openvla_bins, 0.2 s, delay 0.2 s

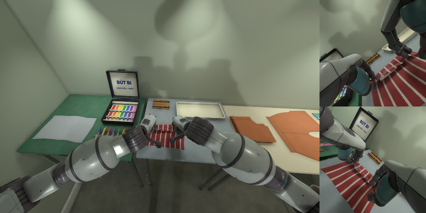R 101 151 675, 1 65 76, -20 -74 64, 22, tips 22 37 153, 30 79 154, 5 79 155. L -50 132 727, 2 45 89, -21 87 -44, 0, tips 22 -52 150, 30 -69 154, 6 -64 152. Base. Camera 642, 0 -70 -71

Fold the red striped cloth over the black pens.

128 128 128 127 128 128 47 128 128 128 128 128 128 128 128 128 128 128 128 128 128 128 0 128 128 128 128 128 128 128 128 128 128 128 128
